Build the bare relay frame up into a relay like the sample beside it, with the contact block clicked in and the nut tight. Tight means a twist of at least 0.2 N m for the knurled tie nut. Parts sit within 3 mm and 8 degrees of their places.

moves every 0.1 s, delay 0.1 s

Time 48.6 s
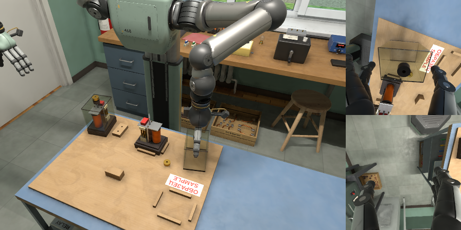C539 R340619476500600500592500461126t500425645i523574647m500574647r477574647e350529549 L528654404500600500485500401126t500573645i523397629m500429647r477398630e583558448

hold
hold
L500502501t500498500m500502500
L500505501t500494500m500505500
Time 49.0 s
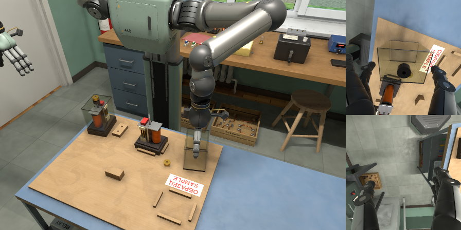C539 R340619477500600500592500461126t500425645i523574647m500574647r477574647e350529549 L528655405500600500485500401125t500572645i523397629m500429647r477398630e583559448

L500504501t500491500m500508500
L501502501t500490500m500510500
Lt500491500m500510500
Lt500493500m500504500
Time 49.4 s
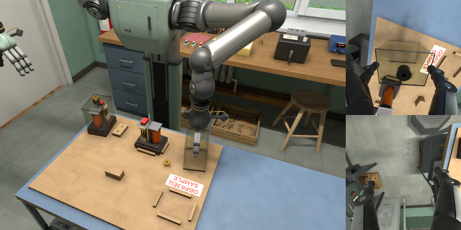C539 R340619476500600500592500461126t500425645i523574647m500574647r477574647e350529549 L528656405500600500485500401105t500563645i523397629m500440647r477398630e583559448

L500499502t500501501i500500501m500505501
Lt500492503i500504503m500521502r500504503
Lt500481503i500506505m500535500r500506505
Lt500476502i500508507m500538498r500506505
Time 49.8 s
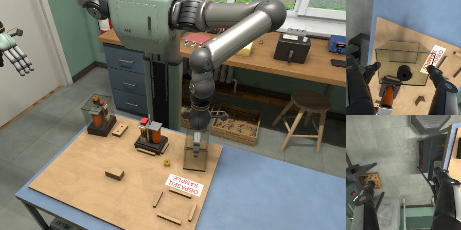C539 R340619477500600500592500461126t500425645i523574647m500574647r477574647e350529549 L528656405500600500485500401103t500563646i523403634m500443647r477401632e583559448

Lt500474501i500506504m500539496r500506505
Li500504503r500507505
L500499501i500504502r500507504
L500494501i500505503r500507504
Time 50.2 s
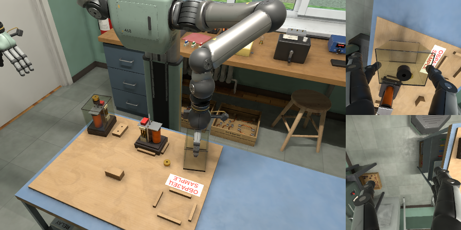C539 R340619476500600500592500461126t500425645i523574647m500574647r477574647e350529549 L528656405500600500485500401102t500561646i523409639m500442647r477409638e583559448

L500487502m500540497r500507504
L499478502500499500500i500506503r500507504
L498469502500498500500r500507504
L494460503500494500500i500505503r500506503
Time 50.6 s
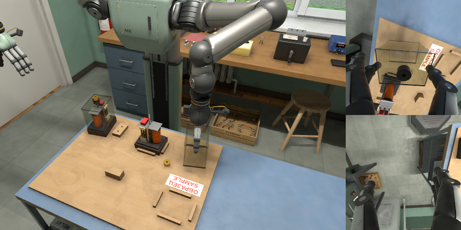C539 R340619476500600500592500461126t500425645i523574647m500574647r477574647e350529549 L528648405500600500486500401102t500561646i523416642m500442647r477417643e584557449

L488453505500489500500i500505502r500505502e492479502
L481452508500485500500e487473501
L476453511500481500500e482466502
L474457513501477500500i500502501e478461504
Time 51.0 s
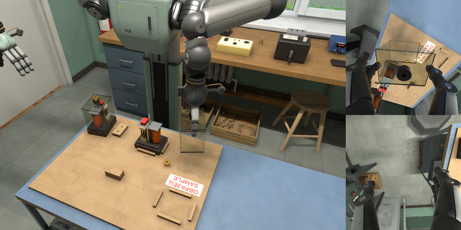C539 R340619476500600500592500461126t500425645i523574647m500574647r477574647e350529549 L520628408500600499509499400102t500562646i523421644m500442647r477422645e580546451

L473462514501475500500e477465504
L469464517500472500500e475466505
L465466518500471500500e474471504
L464471518500470500500e473477501
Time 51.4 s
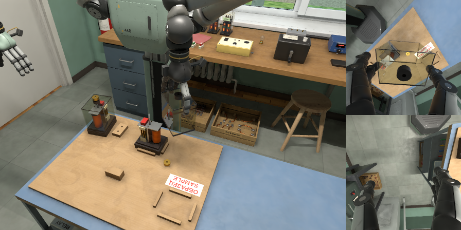C539 R340620476500600500592500461126t500425645i523574647m500574647r477574647e350529549 L506612415500600499548499412102t500562646i523423645m500443647r477423645e570531453

L464476517501469500500e471477502
L464482516501469501500e471480501
L465488516500470501500e474488497
L471498514500475501500e479496492
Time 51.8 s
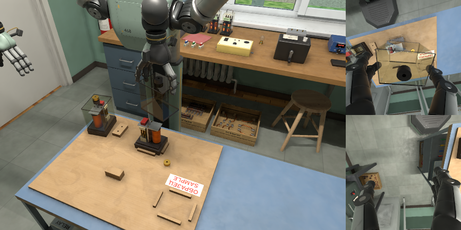C539 R339620477500600500592500461126t500425645i523574647m500574647r477574647e350529549 L490604422500600500583499444102t500562646i523423645m500443647r477423645e558523454

L478507511500480501500e483502490
L487512507500487500500
L495513504500495500500
L500510502
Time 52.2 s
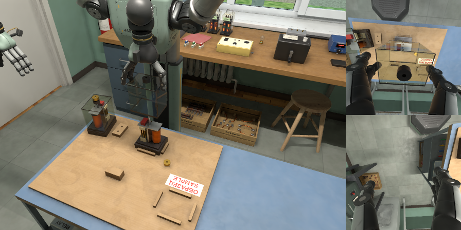C539 R339620476500600500592500461126t500425645i523574647m500574647r477574647e350529549 L483609425501600500592499461102t500562646i523423645m500443647r477423645e553524450

L501505501500500501500
hold
hold
hold
hold
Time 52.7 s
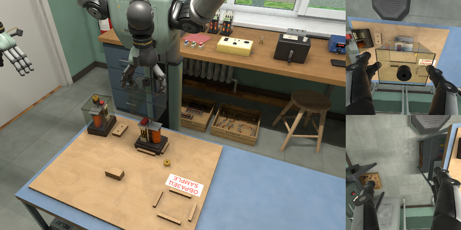C539 R339620477500600500592500461126t500425645i523574647m500574647r477574647e350529549 L483610425500600500592500461102t500562646i523423645m500443647r477423645e553525450

hold
hold
hold
L502499501
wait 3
L502503501
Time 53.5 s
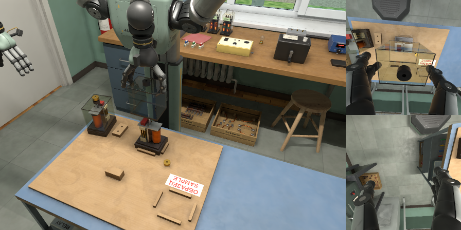C539 R339620477500600500592500461126t500425645i523574647m500574647r477574647e350529549 L483610425500600500592500461102t500562646i523423645m500443647r477423645e554525450

L503509500500499500500
L502519500
L501529500
L500537501e496515487
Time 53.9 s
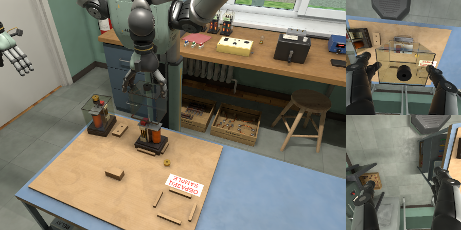C539 R339620477500600500592500461126t500425645i523574647m500574647r477574647e350529549 L484619425500600500593500462102t500562646i523423645m500443647r477423645e553529446

L500539501e494515487
L501538500e495517486
L503537500e496518486
L502526500e497516489
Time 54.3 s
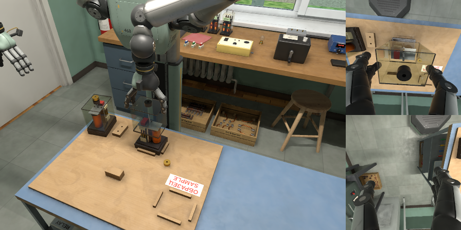C539 R339620476500600500592500461126t500425645i523574647m500574647r477574647e350529549 L484636424501600500593500462102t500562646i523423645m500443647r477423645e551536440

L500513501e499513492
L500505502e501510495
L501501502e501507496
hold
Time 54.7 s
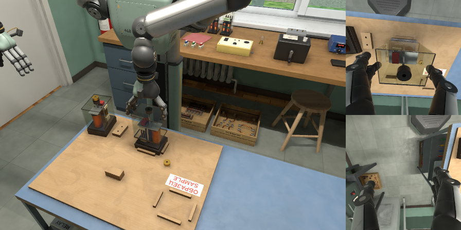C539 R339620477500600500592500461126t500425645i523574647m500574647r477574647e350529549 L484641425500600500593500462102t500562646i523423645m500443647r477423645e552541438

hold
hold
hold
L500501501
L499504502500501501500
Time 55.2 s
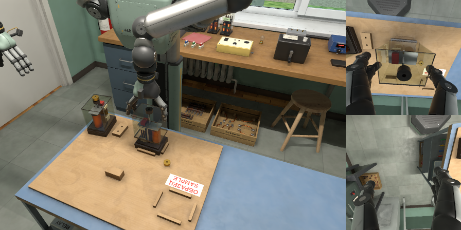C539 R339620476500600500592500461126t500425645i523574647m500574647r477574647e350529549 L484641425500600500593500462102t500562646i523423645m500443647r477423645e552541438

L499508501
L500511500
L501512501
L501511501
